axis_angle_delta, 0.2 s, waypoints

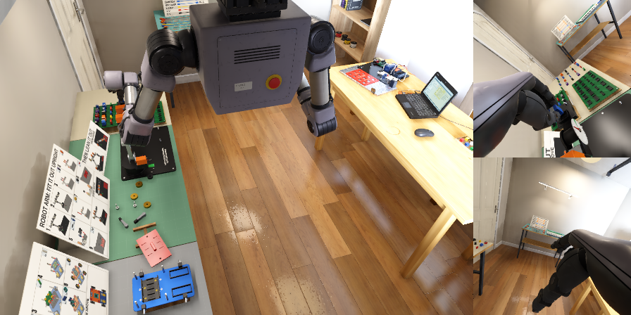R 473 -277 1246, 43 27 -86, 90 -22 38, 96, tips 15 -12 123, 26 105 124, 5 106 125, -16 106 122, -40 102 103. L 562 438 1103, 20 12 -97, -98 0 -20, 6, tips 15 -37 124, 22 -59 125, 5 -58 125, -12 -42 56, -28 -40 51. Base. Camera -835 262 1947, 70 -19 -69, -27 -96 0

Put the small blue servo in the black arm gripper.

right position: 0.0 0.0 0.0
left position: 0.0 0.1 -0.1; rotation: 0.93 -0.30 0.21 0.2; gripper: 0.0; thumb: 0.3 -2.4 -1.0; index: -0.1 1.2 -0.5; middle: 0.0 1.2 -0.6; ring: 0.0 0.1 0.0; little: 0.0 0.0 0.0
base: 0.0 0.0 0.0
